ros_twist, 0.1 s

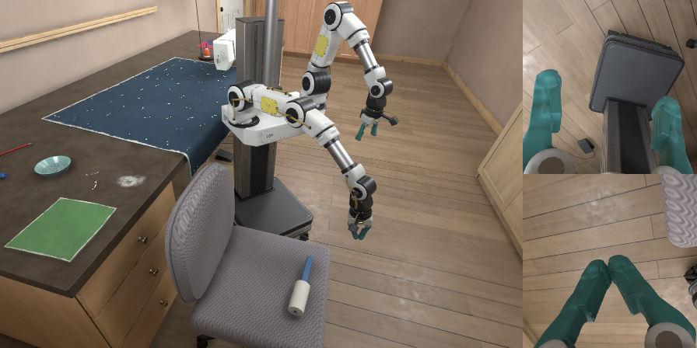R 629 -29 661, 20 5 -98, -69 -70 -17, 0. L 359 221 851, 0 0 -100, 0 -100 0, 72. Camera 993 -661 1410, -67 42 -62, 50 87 4

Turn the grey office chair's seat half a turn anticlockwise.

right_twist: {linear: {x: -0.002, y: -0.001, z: -0.102}, angular: {x: 0.00, y: 0.00, z: 0.00}}
right_gripper: {position: 0.000}
left_twist: {linear: {x: -0.001, y: 0.000, z: -0.094}, angular: {x: 0.00, y: 0.00, z: 0.00}}
left_gripper: {position: 0.072}
